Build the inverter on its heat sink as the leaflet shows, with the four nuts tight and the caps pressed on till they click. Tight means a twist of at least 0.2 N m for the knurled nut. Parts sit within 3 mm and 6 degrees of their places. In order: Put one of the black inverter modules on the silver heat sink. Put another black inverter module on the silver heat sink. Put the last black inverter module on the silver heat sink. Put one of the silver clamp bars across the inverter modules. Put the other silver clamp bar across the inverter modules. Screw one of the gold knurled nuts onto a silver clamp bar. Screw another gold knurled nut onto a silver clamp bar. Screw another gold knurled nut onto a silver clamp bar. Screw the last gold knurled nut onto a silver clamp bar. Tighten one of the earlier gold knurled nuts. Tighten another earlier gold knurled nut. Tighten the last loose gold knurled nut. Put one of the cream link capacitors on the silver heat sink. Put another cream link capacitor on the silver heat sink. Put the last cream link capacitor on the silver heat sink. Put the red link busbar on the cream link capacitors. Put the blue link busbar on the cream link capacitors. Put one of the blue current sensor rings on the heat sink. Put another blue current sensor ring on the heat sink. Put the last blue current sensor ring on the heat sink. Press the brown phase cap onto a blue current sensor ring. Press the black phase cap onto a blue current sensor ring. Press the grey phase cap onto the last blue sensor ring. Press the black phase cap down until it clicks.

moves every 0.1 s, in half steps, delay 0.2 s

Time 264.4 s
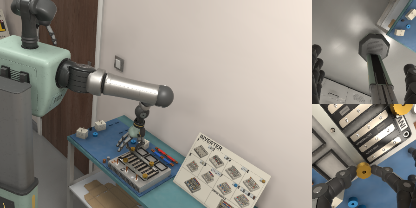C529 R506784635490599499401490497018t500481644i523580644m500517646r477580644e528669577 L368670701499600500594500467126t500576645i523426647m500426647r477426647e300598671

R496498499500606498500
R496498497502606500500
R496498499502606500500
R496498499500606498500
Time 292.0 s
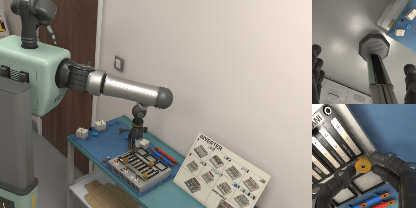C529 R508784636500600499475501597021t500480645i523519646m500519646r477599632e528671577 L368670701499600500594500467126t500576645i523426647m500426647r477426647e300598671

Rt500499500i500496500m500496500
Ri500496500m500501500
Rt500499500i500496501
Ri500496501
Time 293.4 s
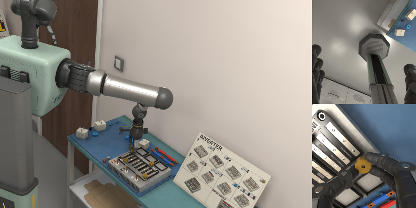C529 R509784635500600500495500600013t500484644i523511646m500514645r477591639e528672576 L368670701499600500594500467126t500576645i523426647m500426647r477426647e300598671

R496496497500540500500
R497496495500540500500
R496496497500530500500r500501499
R496498499500514500500
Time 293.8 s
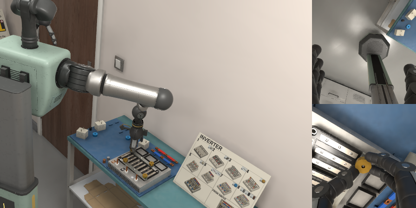C529 R509784635500600500525500597013t500484644i523510646m500514645r477588641e528672576 L368670701499600500594500467126t500576645i523426647m500426647r477426647e300598671

R498496500r500501499
R498496500t500518492i500486494m500486495
Rt500521490i500484493m500484494
Rt500523489i500483492m500482493
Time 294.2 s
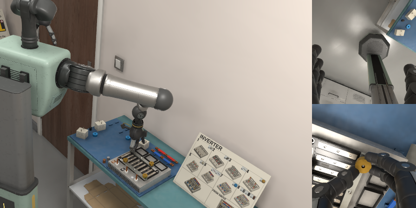C529 R508784635500600500535500594012t500484644i523510646m500514646r477584643e528672575 L368670701499600500594500467126t500576645i523426647m500426647r477426647e300598671

hold
R496494499t500518492i500487494m500487495
Rt500515493i500489495m500489495
Rt500517493i500488495m500487495
Rt500519491i500486493m500485493
Rt500522489i500484492m500483492
R496496501500504500500t500523489i500483492m500482492
R496496499500516500500
R496494497500530500500
R496494497500538498500
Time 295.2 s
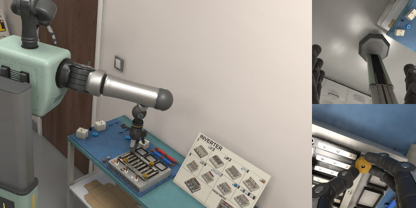C529 R508784635500600500537500593012t500484644i523510645m500514645r477584643e528672575 L368670701499600500594500467126t500576645i523426647m500426647r477426647e300598671

R495496497500538498500
R495494497500538500500
R496494497500536500500
R496496499500522500500
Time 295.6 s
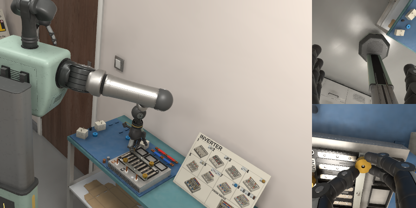C529 R508784634500600500561500579012t500484644i523510645m500514645r477584643e528673575 L368670701499600500594500467126t500576645i523426647m500426647r477426647e300598671

hold
R498494500502502500500
hold
hold
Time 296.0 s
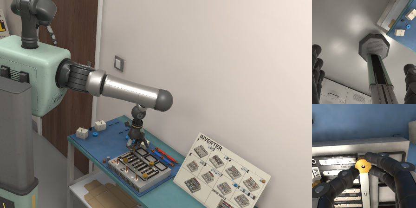C529 R508784634500600500571500570012t500484644i523510645m500514645r477584643e528673574 L368670701499600500594500467126t500576645i523426647m500426647r477426647e300598671

Rt500517492i500487494m500487494r500504498
Rt500506498i500496499m500495499r500501499
Rt500499500i500501500m500501500r500499500
Rr500499501
